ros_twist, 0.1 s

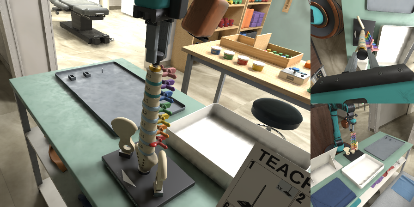R 624 -102 1114, 1 0 -100, 94 34 1, 30. Camera 337 -446 1268, 56 65 -52, 79 -60 10

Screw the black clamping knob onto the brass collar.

twist: {linear: {x: -0.001, y: -0.001, z: 0.000}, angular: {x: 0.02, y: -0.06, z: -2.04}}
gripper: {position: 0.024}
